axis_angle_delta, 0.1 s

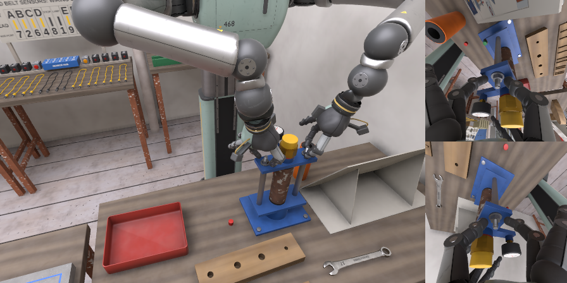R 481 -61 274, -18 30 -94, -86 -52 0, 28, tips 0 -24 145, 23 102 130, 0 22 146, -23 102 130. L 478 76 272, -17 -30 -94, 87 -49 0, 28, tips 0 23 144, 23 -103 129, 0 -22 146, -23 -103 129. Base. Camera 927 -318 734, -76 19 -62, 26 96 -3

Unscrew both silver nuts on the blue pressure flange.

right position: 0.0 0.0 0.0; gripper: 2.8; thumb: 0.0 0.2 0.0; index: 0.0 0.0 0.0; middle: 0.0 -0.1 0.0; ring: 0.0 0.0 0.0
left position: 0.0 0.0 -0.1; rotation: 0.84 0.41 0.35 0.2; gripper: 2.7; thumb: 0.0 -0.1 0.0; index: 0.0 0.0 0.0; middle: 0.0 0.1 0.0; ring: 0.0 0.0 0.0
base: 0.0 0.0 0.0
